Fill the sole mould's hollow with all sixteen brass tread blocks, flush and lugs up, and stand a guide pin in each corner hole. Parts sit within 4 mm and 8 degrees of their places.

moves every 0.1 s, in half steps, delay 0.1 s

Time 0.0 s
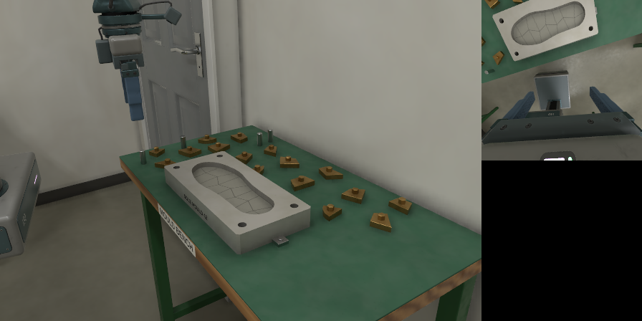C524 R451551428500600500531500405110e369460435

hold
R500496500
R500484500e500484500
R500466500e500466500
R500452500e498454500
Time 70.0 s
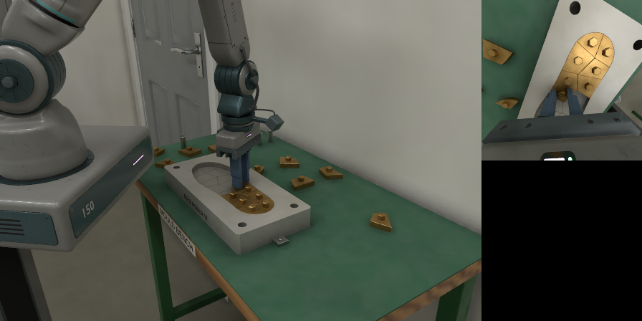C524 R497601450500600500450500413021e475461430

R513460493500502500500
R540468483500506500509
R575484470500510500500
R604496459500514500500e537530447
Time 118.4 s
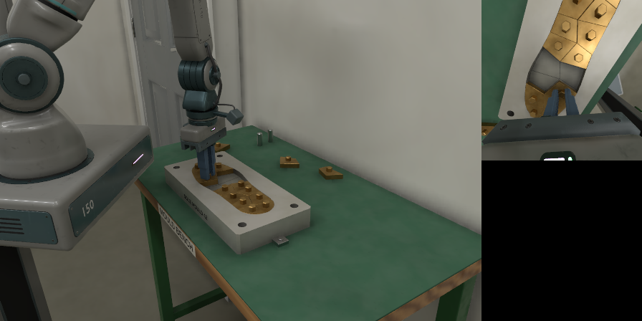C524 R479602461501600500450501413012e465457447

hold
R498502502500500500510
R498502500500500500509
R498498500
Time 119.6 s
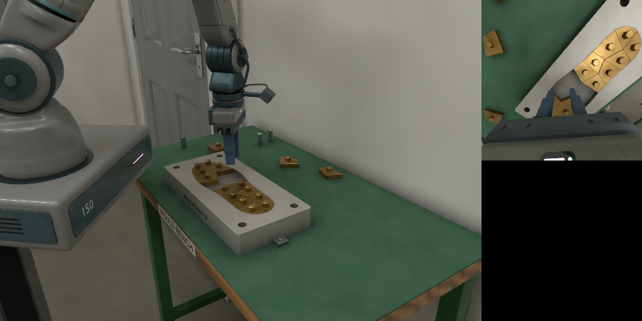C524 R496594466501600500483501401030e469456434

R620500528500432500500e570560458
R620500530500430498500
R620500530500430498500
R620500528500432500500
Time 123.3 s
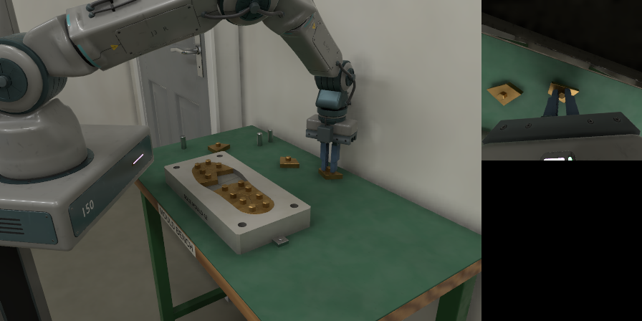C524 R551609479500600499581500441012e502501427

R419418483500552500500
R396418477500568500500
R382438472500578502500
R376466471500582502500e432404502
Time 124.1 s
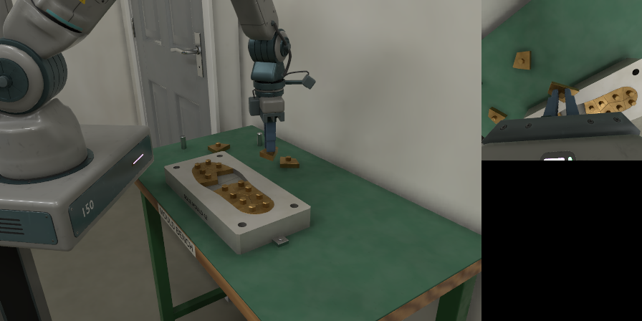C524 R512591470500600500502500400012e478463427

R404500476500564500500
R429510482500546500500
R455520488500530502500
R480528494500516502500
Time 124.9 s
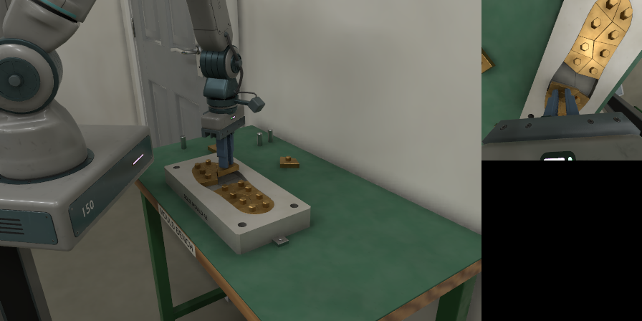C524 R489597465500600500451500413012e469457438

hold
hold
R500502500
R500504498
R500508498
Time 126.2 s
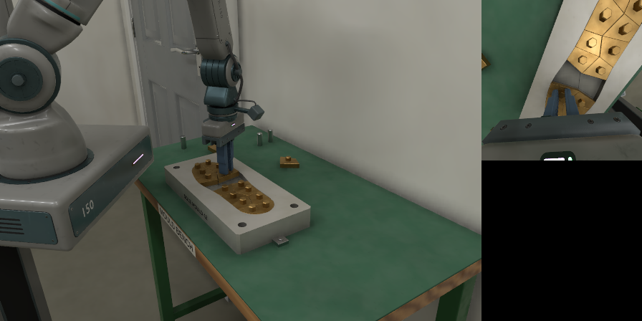C524 R489602467500600500451500413012e471460443

hold
hold
R500502502500500500510
R500502502500500500509
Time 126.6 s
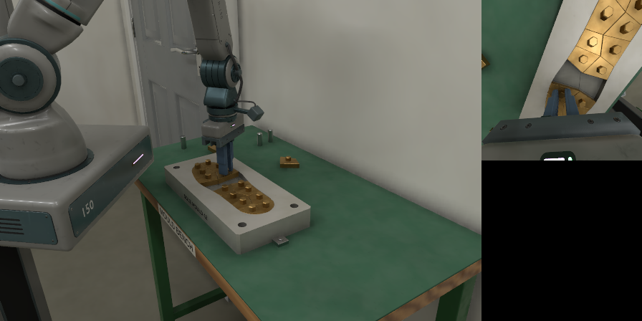C524 R489602467500600500451500413012e471461444

hold
hold
R500494498
R500482498
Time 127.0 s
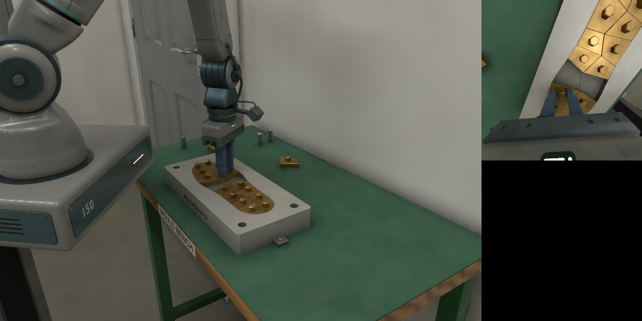C524 R489602467500600500451500413021e471461444

R500468500
R497462508
R496466524500496500509
R493482554500494500500e493498511
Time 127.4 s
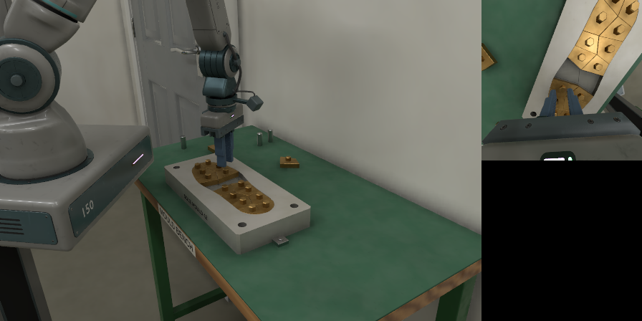C524 R488596468500600500451500413021e468457441

R491494582500492500500
R485500605500488500500
R484500619500486500500
R483500623500486500500
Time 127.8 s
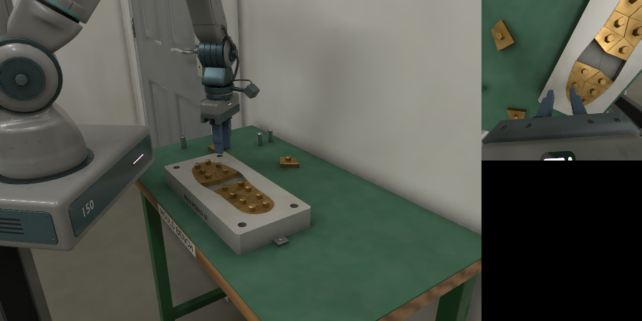C524 R486595486500600500457500410030e466458447

R484500621500488500500
R484500619500488500500e501534558
R484500617502488500500e501538554
R487502605502488500500e500538550
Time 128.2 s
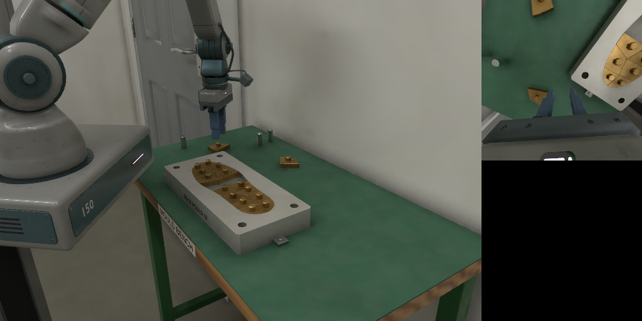C524 R483595511500600499466499406030e466465460

R488506587502490498500e498536546
R491520561500492498500
R495534536
R499540516
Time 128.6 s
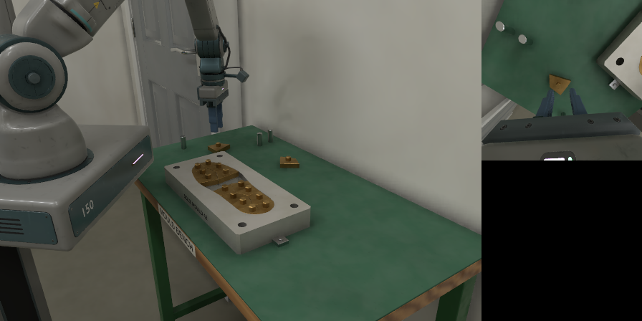C524 R481598527501600499472500404030e466473470

R501536506
R500524500
R500512500
hold
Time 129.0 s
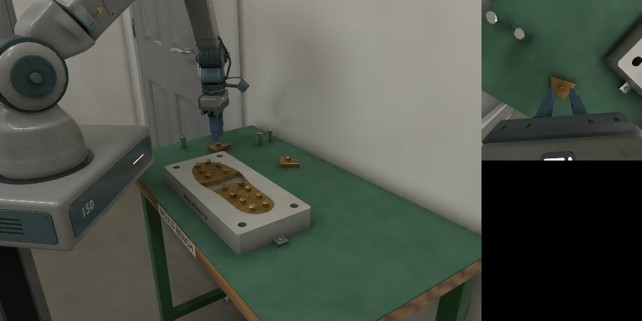C524 R481604529501600500472500404030e467478474

hold
R500508500
R500516500500498500500
R498522500
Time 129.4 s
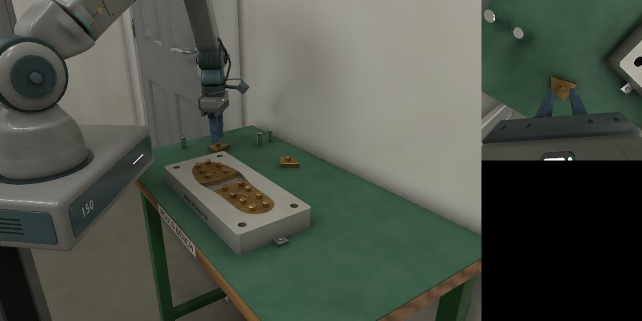C524 R481605529501600500472500404030e467478474

R500522500
R500518498
R500512498
hold
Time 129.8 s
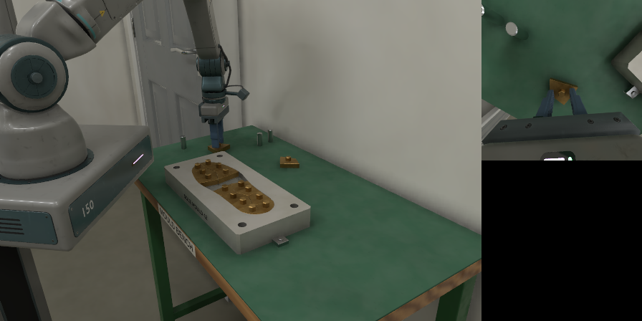C524 R481609529501600500473500404030e468481476

hold
R500498500500500500470
hold
hold
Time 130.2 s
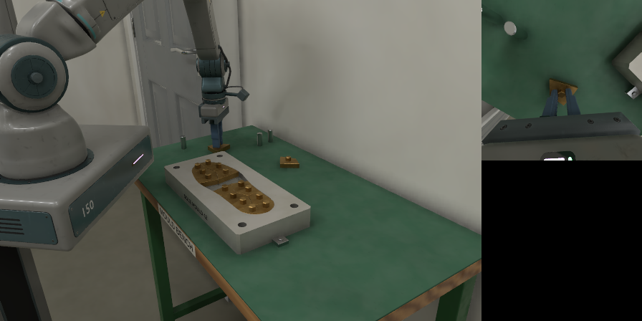C524 R481610529501600500473500404012e468482476

R500500500
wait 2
R501486494502494500500
R503470486500484500500
R507440468500460500500
R508418453500438500500
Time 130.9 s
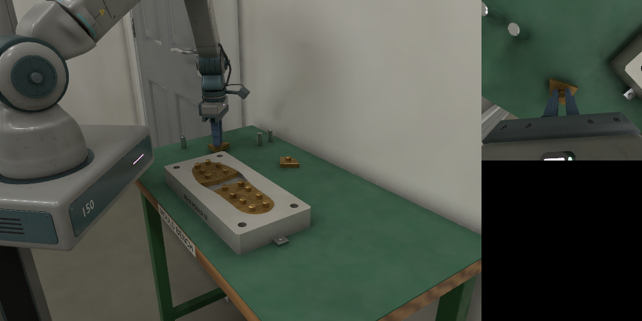C524 R481607528501600500478500403012e468479474

R511418437500424500500
R512438431500416500500e524456410
R512466429500412500500
R514484427500412500500
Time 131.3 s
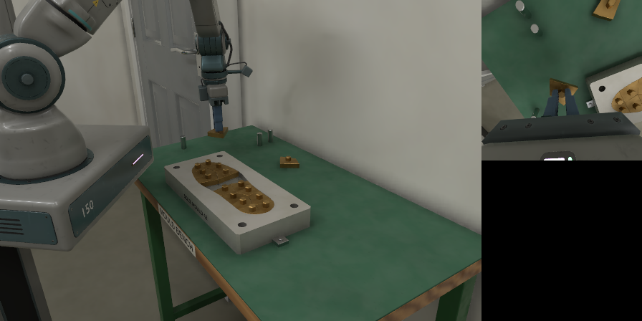C524 R483593516501600500528500404012e471468458

R512494427500412502500
R512498427500412500500
R513500425500412500500
R513500425498412500500
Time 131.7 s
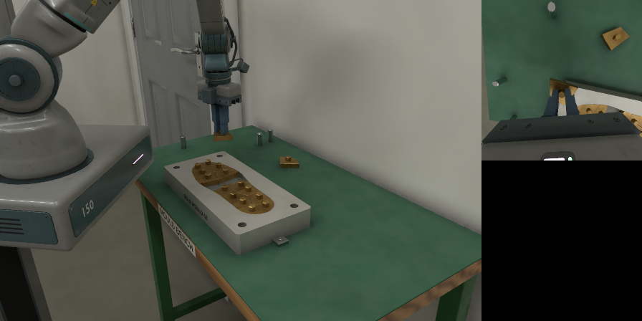C524 R486591501500600501579501439012e476466443

R513498425498412500500e522504426
R512498427500412500500e521506422
R513498425500412500500e517506421
R515500425500412500500
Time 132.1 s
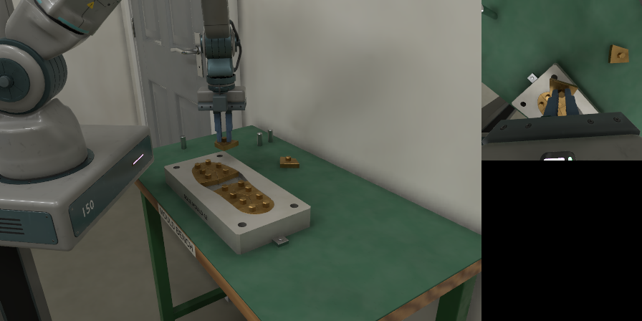C524 R488591486500600500600500498012e481466428

R515500425500412500500
R515500425500412500500
R514498429500418498500
R513500437498426498500
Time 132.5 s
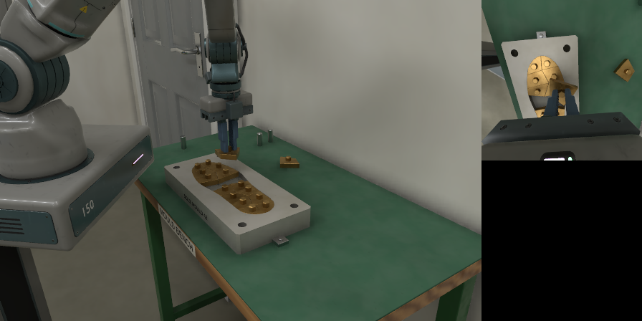C524 R491591470499600500582501557012e483467411

R510510455498444500500
R507522470500464500500e513522471
R503530486500482500500e517526487
R501530494e518522502
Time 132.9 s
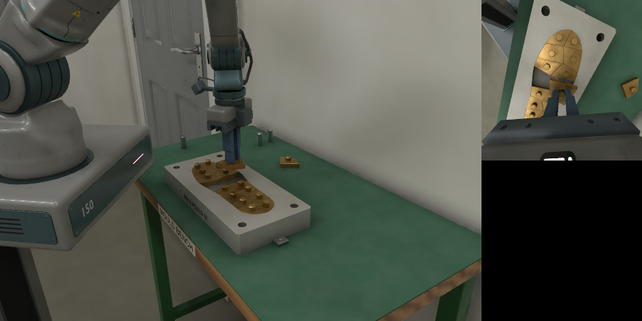C524 R493593460500600500552501586012e483470402

R500522500e513514509
R500510500
R500504498
hold
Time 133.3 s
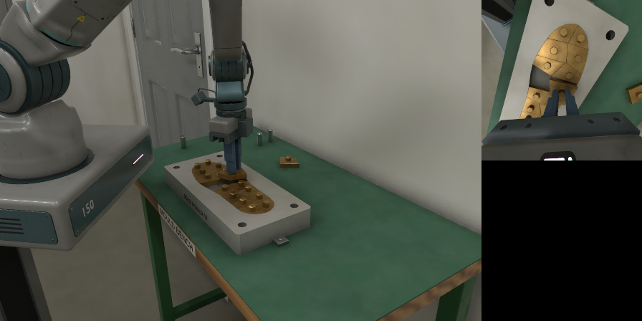C524 R493598459500600499549501587012e486473402

hold
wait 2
R500500500
R498504500
R498508500
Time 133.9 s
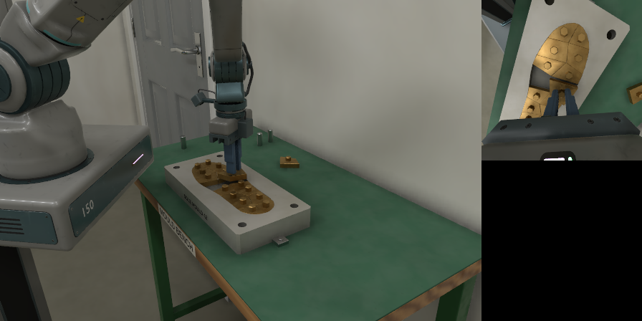C524 R493598459500600499549501587012e486473402

R500510500
R502510502
R502510502
R500508504
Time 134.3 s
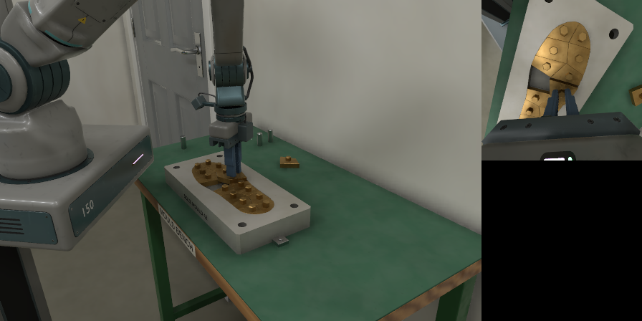C524 R493601459500600499549501587012e488475403

R500506504
R500504504
R500504502
R500502502502500500500
